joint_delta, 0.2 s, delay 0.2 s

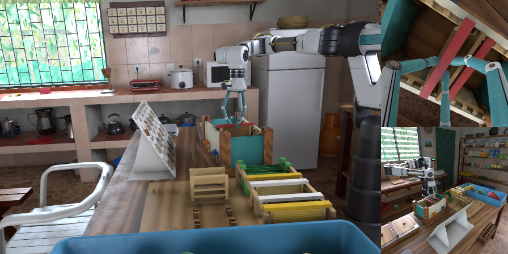R joints 97 84 -102 117 -93 81 -45, 391 -360 177, 5 2 -100, -20 -98 -3, 19, tips 0 -16 200, 13 10 200, -13 10 199. Torso joints 418. Base. Camera 1018 672 496, -36 -90 -26, -92 38 -4

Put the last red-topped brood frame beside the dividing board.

R496502499506491492505485t500521492i494488497m505488497 B500500500
